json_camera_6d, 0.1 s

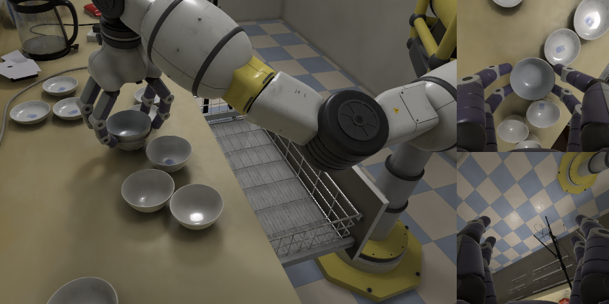R 595 -872 1542, -7 75 66, -24 63 -74, 202, tips 29 -117 235, 29 116 235, -29 116 235, -29 -116 235. L -250 -73 866, -16 66 73, 75 -39 52, 100, tips 30 62 235, 29 -63 235, -29 -61 234, -29 60 235. Camera 1492, 7 -75 -66
{"right": {"position": [0.595, -0.872, 1.542], "rotation": [0.969, 0.207, -0.134, -0.236, 0.628, -0.742], "gripper": 0.202, "thumb": [0.029, -0.117, 0.235], "index": [0.029, 0.116, 0.235], "middle": [-0.029, 0.116, 0.235], "ring": [-0.029, -0.116, 0.235]}, "left": {"position": [-0.250, -0.073, 0.866], "rotation": [-0.635, -0.639, 0.434, 0.755, -0.393, 0.525], "gripper": 0.100, "thumb": [0.030, 0.062, 0.235], "index": [0.029, -0.063, 0.235], "middle": [-0.029, -0.061, 0.234], "ring": [-0.029, 0.060, 0.235]}}

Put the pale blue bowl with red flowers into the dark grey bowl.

{"right": {"position": [0.595, -0.872, 1.542], "rotation": [0.969, 0.207, -0.134, -0.236, 0.628, -0.742], "gripper": 0.202, "thumb": [0.029, -0.117, 0.235], "index": [0.029, 0.116, 0.235], "middle": [-0.029, 0.116, 0.235], "ring": [-0.029, -0.116, 0.235]}, "left": {"position": [-0.250, -0.073, 0.866], "rotation": [-0.634, -0.640, 0.433, 0.755, -0.393, 0.524], "gripper": 0.109, "thumb": [0.030, 0.067, 0.234], "index": [0.029, -0.067, 0.235], "middle": [-0.029, -0.067, 0.234], "ring": [-0.029, 0.067, 0.235]}}
